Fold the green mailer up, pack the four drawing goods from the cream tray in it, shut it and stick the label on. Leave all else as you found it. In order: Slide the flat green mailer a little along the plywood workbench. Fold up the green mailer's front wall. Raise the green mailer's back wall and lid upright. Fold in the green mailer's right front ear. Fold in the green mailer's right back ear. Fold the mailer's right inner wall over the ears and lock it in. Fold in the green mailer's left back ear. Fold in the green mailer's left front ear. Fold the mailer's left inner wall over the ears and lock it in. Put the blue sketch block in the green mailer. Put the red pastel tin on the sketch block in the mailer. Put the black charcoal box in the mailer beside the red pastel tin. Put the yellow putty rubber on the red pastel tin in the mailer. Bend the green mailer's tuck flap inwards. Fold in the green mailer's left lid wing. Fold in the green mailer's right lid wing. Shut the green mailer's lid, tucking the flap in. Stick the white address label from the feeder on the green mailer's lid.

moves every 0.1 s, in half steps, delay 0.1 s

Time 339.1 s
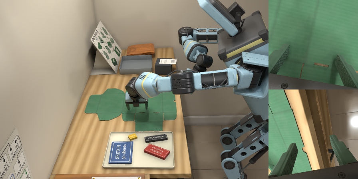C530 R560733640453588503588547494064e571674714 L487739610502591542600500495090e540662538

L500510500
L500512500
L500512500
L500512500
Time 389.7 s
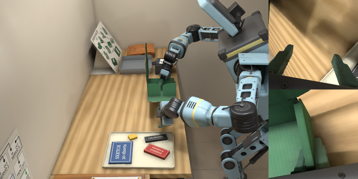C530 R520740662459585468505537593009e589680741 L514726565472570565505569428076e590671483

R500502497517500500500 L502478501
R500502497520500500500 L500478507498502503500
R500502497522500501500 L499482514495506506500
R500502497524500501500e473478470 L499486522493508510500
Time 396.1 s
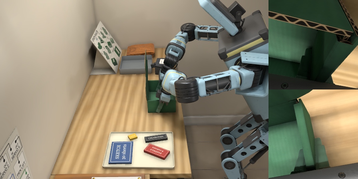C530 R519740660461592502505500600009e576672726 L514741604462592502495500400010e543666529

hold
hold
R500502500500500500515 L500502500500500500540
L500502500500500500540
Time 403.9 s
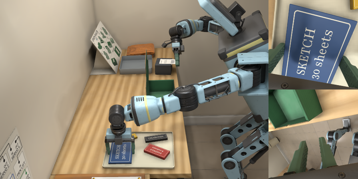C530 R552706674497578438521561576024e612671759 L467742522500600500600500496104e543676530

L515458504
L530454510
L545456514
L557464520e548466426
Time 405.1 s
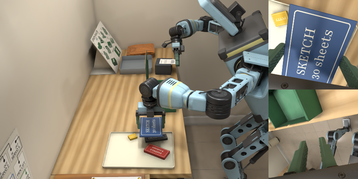C530 R553706674497578438521561576024e612671759 L504719541499600500600501496104e568663496

Re500492500 L550492607e471484526
L547494610e464484535
Re500508500 L547494610e458488546
L543490612500500500500e452484554
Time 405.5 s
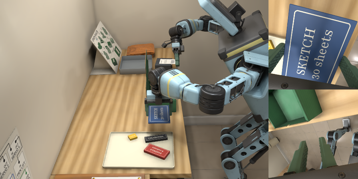C530 R552706674497578438521561576024e612670759 L515718564500600500600500495104e563660501

L541494613e450486560
L533494612e447488575
L519498614e447486585
L508500616e448486596
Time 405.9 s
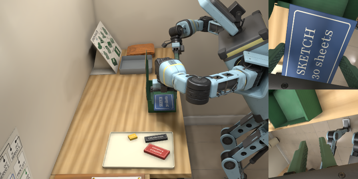C530 R552706674497578438521561576024e612671759 L522717589500600500600500496104e552657514

L501500618
L499500622
L497500620
L499504612
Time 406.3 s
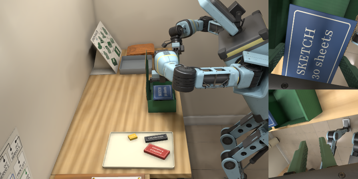C530 R552706674497578438521561576024e612671759 L523717615500600500600500496104e541655536

L499516584
L499530552e493512550
L497542520e496516522
L496546505e497522508
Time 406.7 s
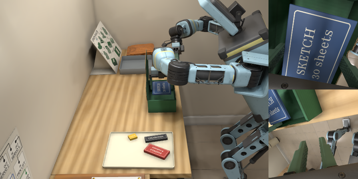C530 R552706674497578438521561576024e612671759 L523721632500600500600500495104e537657554

L498550499e497524500
L500550500
L500550500
L500546500
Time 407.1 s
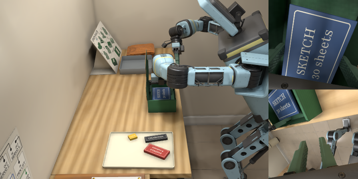C530 R552706674497578438521561576024e612672759 L522732632499600500600501495104e537662556

L500542500
L500534500
L500522500
L500514500
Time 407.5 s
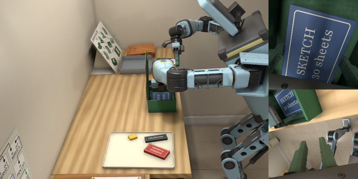C530 R552706674497578438521561576024e612672759 L522741632499600500600501495104e536667557

L500506500
hold
hold
L500500500500500500510
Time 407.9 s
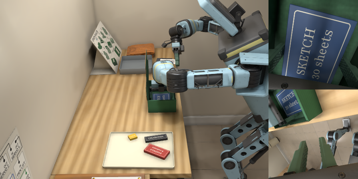C530 R552706674497578438521561576024e612672759 L522742632499600500600501495104e536669557

hold
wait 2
L500498500
L500494500
L500482500
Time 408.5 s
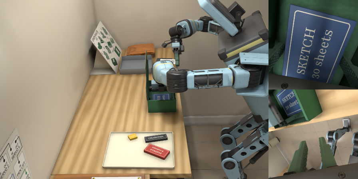C530 R552706674497578438521561576024e612672759 L522742632499600500600501495110e536668557

L500452500
L498422499
L500404497e505444494
L501406486500496500500
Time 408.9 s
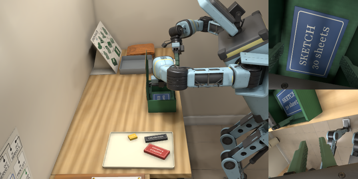C530 R552706674497578438521561576024e612672759 L522732632499600501600501495110e537664556

L500434450500488500500
L497470413503480500500
L494488391506474499500
L495494384506472499500
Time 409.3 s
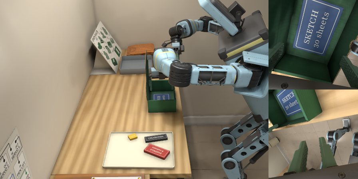C530 R552706674497578438521561576024e612671759 L522718622499600502600501504110e539656544

L496496385503472500500
L498498386503472500500e549500397
L496498385504470501500
L495496384504470501500
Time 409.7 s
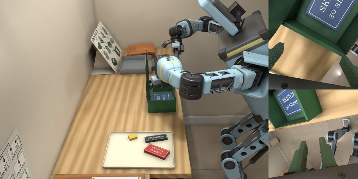C530 R552706674497578438521561576024e612671759 L521717596498600505597501525110e548657520

L488502386504470501500
L479506387504470501500
L471510388503468502500
L465512389503466502500
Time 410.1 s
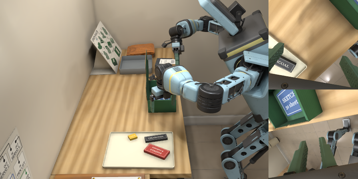C530 R552706674497578438521561576024e612671759 L519717571495600508589500546110e563661500

L464514388503466502500
L465514389505466504500
L465514389505466504500
L464516391502468504500
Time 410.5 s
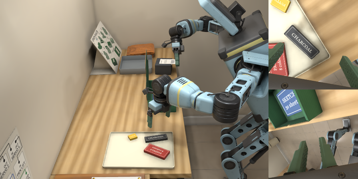C530 R552706674497578438521561576024e612671759 L512720546491599510574500567110e576665490

L465518396502470504500
L470524413503474502500
L484530451502484501500
L495532484
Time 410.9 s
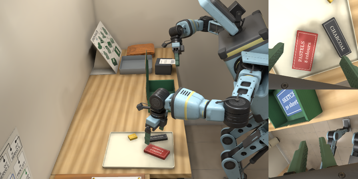C530 R552706674497578438521561576024e612671759 L505724524487599510557499582110e583667486

L500520500
hold
hold
hold
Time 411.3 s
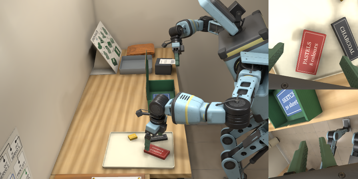C530 R552706674497578438521561576024e612671759 L504728522486599509555500584110e584668486

L501506498502500501461
L504512495
L508520493
L509526492499500502500
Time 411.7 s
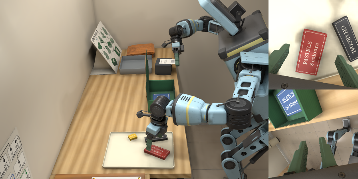C530 R552706674497578438521561576024e612671759 L505730521486598510555499583083e584668486

L510530490
L510530493
L506530495
L501532498
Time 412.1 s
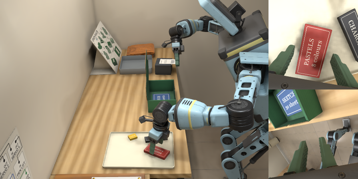C530 R552706674497578438521561576024e612671759 L507737519485598509555500583071e586669485

L500526500
L500518500
L500510500
hold
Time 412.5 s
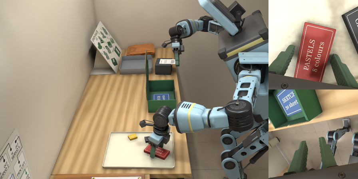C530 R552706674497578438521561576024e612671759 L507742519485598509555500583071e586670485

L500500500
hold
L500500500502500501460
L500500500502500501460
L500500500500500500460
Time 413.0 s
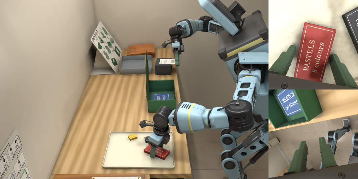C530 R552706674497578438521561576024e612671759 L507742519485598510555500583060e586670485

L500500500500500500460
L500500500500500500490
L500500500500500500490
L500500500500500500490
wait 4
L500484500
L502468501
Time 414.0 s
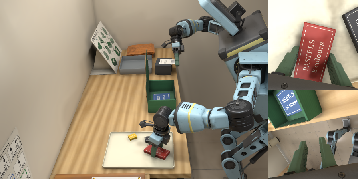C530 R552706674497578438521561576024e612671759 L507742519485598510555500583054e586670485

L506448512500494500500
L515434526498488499500
L530426547498480499500
L540428567500472497500
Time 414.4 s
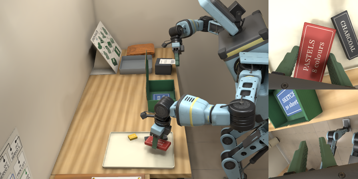C530 R552706674497578438521561576024e612671759 L509730523484598509550500587054e588669484

L537444585500472497500
L530462597500476500500
L523480607500480500500e446486525
L517490610501482498500e432480537
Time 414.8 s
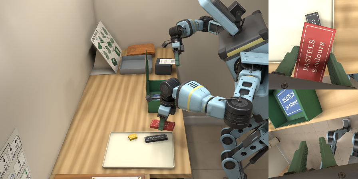C530 R552706674497578438521561576024e612671759 L516719542483598505532501595054e584668486

L515492614501482498500e426486549
L515494614501484498500e420490560
L515494614500484500500e420486567
L513494612500484500500e422484574
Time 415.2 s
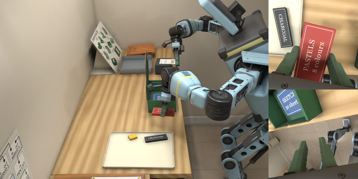C530 R552706674497578438521561576024e612671759 L519717567483599503519500598054e569664496

L512494614500486500500e425486584
L512496614501488498500e430488590
R500500500 L509498614501492498500e436488599
L507502615500496500500e443490602
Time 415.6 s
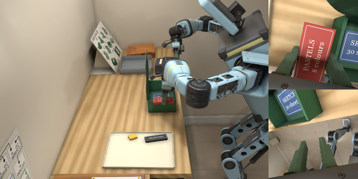C530 R552706674497578438521561576024e612671759 L522716593483599501509500600054e552661514

L505500616502496501500
L507502615500496500500
L507502615500498500500
L507502615502498501500
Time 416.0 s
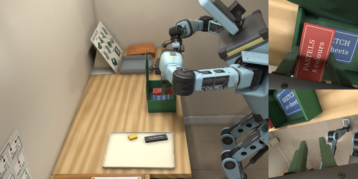C530 R552706674497578438521561576024e612671759 L523717618483599500506501600054e541660537

L507506608502496501500
L506516592e494502595
L502540554
L500562517
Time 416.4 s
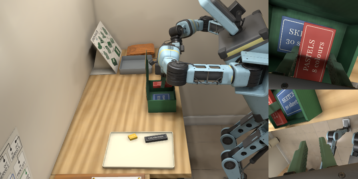C530 R553706674497578438521561576024e612671759 L525719640483599500504501600054e537661560

L498574499
L500574497
L500558500
L500540500
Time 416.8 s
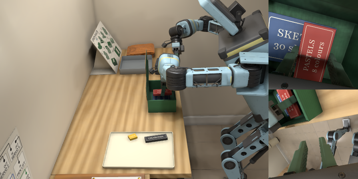C530 R552706674497578438521561576024e612671759 L524735640483599501504500600054e536668563

L500524500
L501516498
hold
hold
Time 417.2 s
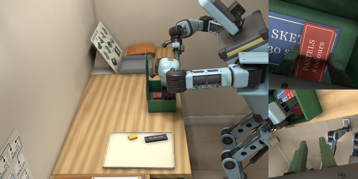C530 R553706674497578438521561576024e612671759 L524740640482598501505500600054e537672563

L500504497500500497512
hold
hold
L500500500
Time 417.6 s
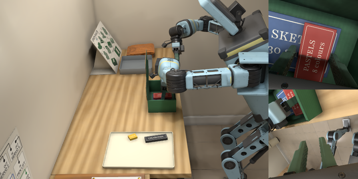C530 R553706674497578438521561576024e612671759 L524740640483599501505500600066e537672563

hold
L500496500
L500486500
L502458501
L504430501
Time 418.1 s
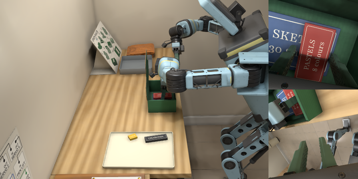C530 R552706674497578438521561576024e612671759 L524738640483599501505500600066e536672563

L505412496e501446496
L505410486498506499500
L503438452497530498500
L501474416496552495500
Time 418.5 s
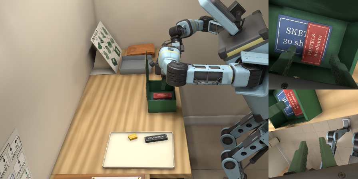C530 R553706674497578438521561576024e612671759 L526719638484599501509500600066e537662561

L496494395495562494500
L497498390495564494500
L497498390495566494500
L497496390495568494500
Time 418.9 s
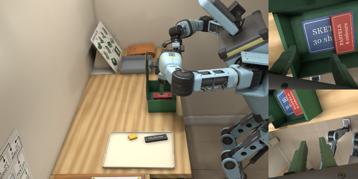C530 R552706674497578438521561576024e612671759 L525718615489599504553502585066e540661539

L497496390493566492500e543498402
L498496389493566492500
L497496390495568494500
L495498394494568495500
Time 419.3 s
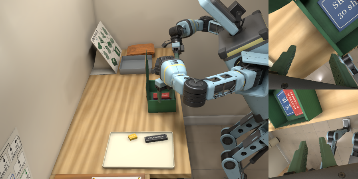C530 R552706674497578438521561576024e612671759 L525717591496600504587501549066e549662517

L491502408492566497500
L489504427493566500500
L487508440493566502500
L484508451492566504500e521496478
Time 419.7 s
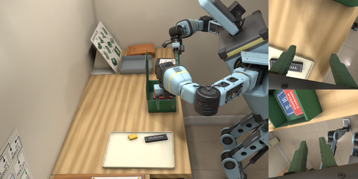C530 R552706674497578438521561576024e612671759 L523717572499600500600501501066e559664504

L482510454491566506500
L482510454492568507500
L484512455494566505500
L484508455494566505500
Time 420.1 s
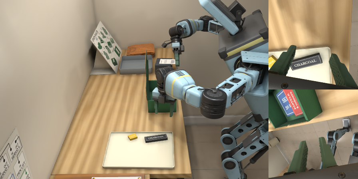C530 R552706674497578438521561576024e612671759 L519719562494600496588503453066e564664499

L484508455494566505500
L482508454494566505500
L481510456492566507500
L482510457492566507500
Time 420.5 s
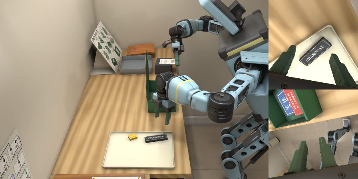C530 R552706674497578438521561576024e612671759 L516721552489599496555503416066e570666494

L484514461494562505500
L488520466495552504500
L493528480496532502500
L496532492
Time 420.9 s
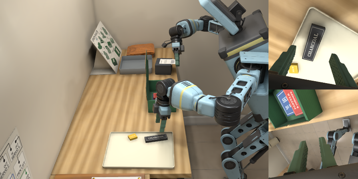C530 R553706674497578438521561576024e612671759 L513725544484599497516500401066e576668490

L498520499
hold
L502500501
hold
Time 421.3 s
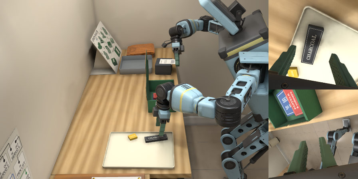C530 R552706674497578438521561576024e612671759 L513729543484599497514499401066e577669490

Re497510500 L500502500500500500485e501512498
L496506499
L492512501502500501500
L486516502
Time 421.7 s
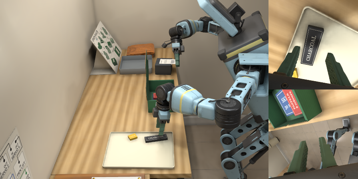C530 R553706674497578438521561576024e612672759 L512730543484599497514500401051e576670490

L484528501
L484530501
L486530502500500503500
L492532501
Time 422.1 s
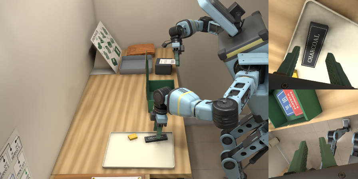C530 R552706674497578438521561576024e612672759 L509735544483599498514500401051e575672491

L497530500
L500524500
L500516500
L500508500
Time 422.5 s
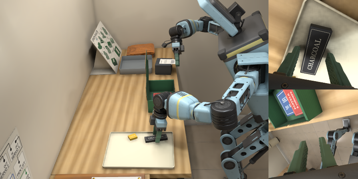C530 R552706674497578438521561576024e612672759 L508741544482598498514500401051e574673492

hold
hold
L500500500500500500460
L500500500500500500460
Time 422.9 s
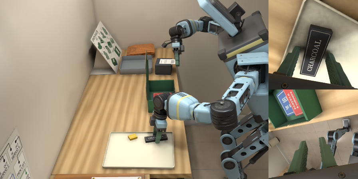C530 R553706674497578438521561576024e612672759 L508742544482598498514500401050e574673492

L500500500500500500460
L500500500500500500490
L500500500500500500490
L500500500500500500490
L500500500500500500490
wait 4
L500486500
L502470501
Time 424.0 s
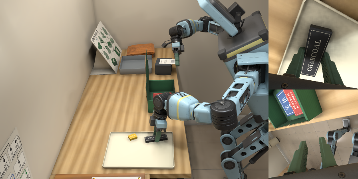C530 R553706674497578438521561576024e612672759 L508742544482598498514500401033e574673492

L507450510500502500500
L515436524500504500500
L528428546498508499500
L537430568498510499500
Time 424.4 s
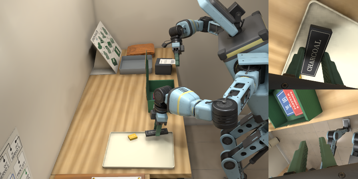C530 R552706674497578438521561576024e612672759 L510732546482598498512501401033e574671491

L539442584500510497500e462478527
L535458594501510498500
L529472602500512500500
L524482608500512500500
